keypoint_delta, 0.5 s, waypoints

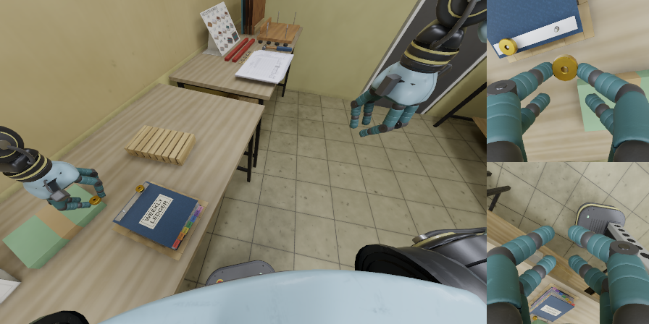R 290 254 288, 0 100 0, 34 0 -94, 12, tips 18 -21 131, 19 8 131, -19 8 131, -19 -21 131. L -431 420 193, 4 100 3, -62 5 -78, 20, tips 19 15 131, 19 -21 133, -19 -28 131, -19 28 131. Base. Camera 570, 0 80 59, 100 0 0

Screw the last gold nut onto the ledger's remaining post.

R501500500497501505500501496i500500500m500500500r500500500 L531549495512500514492501493t500493498i500511497m500500500r500500500 B500500500
